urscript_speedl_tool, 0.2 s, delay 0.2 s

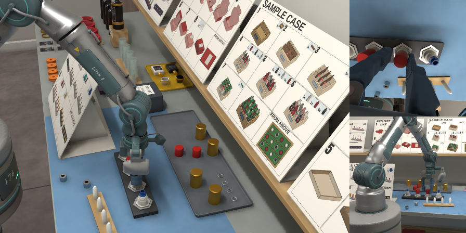R -95 825 927, -2 100 0, 8 0 -100, 38. Base. Camera 881, 1 54 84, 100 -2 0

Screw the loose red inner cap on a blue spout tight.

speedl(in_tool([0.030, -0.003, 0.001, -0.02, 0.03, -1.95]), a=5)
rq_move(147)
set_base([0.000, 0.000, 0.00])
